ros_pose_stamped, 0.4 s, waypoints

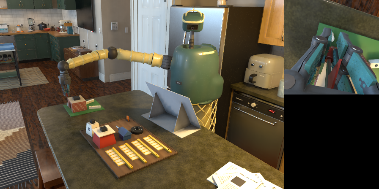R 903 -609 107, 0 -2 -100, -96 27 -1, 12. Base. Camera 1780 1100 797, -67 -65 -36, -70 72 0
pose: {position: {x: 0.9033, y: -0.6095, z: 0.1070}, orientation: {x: 0.606, y: -0.796, z: 0.009, w: 0.007}}
gripper: {position: 0.0117}
base: {forward: 0.0000, left: 0.0000, turn_left: 0.000}

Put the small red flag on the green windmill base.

pose: {position: {x: 0.9033, y: -0.6095, z: 0.1030}, orientation: {x: 0.606, y: -0.796, z: 0.009, w: 0.008}}
gripper: {position: 0.0000}
base: {forward: 0.0006, left: 0.0000, turn_left: 0.001}
